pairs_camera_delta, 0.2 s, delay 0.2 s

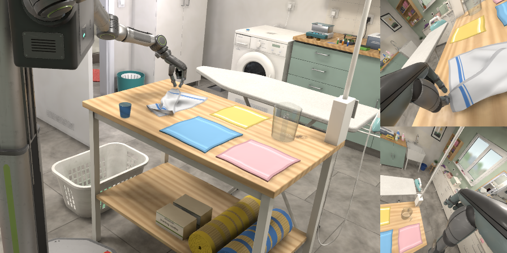R 248 -651 1308, -8 91 40, 99 4 9, 114, tips 18 -13 147, 25 124 148, 5 125 149, -15 125 145, -33 123 122. L -69 -232 2269, -4 91 40, -100 -7 5, 0, tips 18 -43 148, 20 -70 150, 8 -52 84, -11 -48 75, -25 -47 68. Camera 1618, 7 -91 -41

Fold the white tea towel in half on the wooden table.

R: position x=+0 y=+0 z=+0 | L: position x=-3 y=-1 z=-3 rotation rx=-0.1 ry=-0.8 rz=-0.3 grip=+29 thumb thumb_x=+0 thumb_y=+20 thumb_z=+0 index index_x=-2 index_y=-18 index_z=+0 middle middle_x=+0 middle_y=+0 middle_z=+4 ring ring_x=+0 ring_y=+0 ring_z=+3 little little_x=+0 little_y=+0 little_z=+2
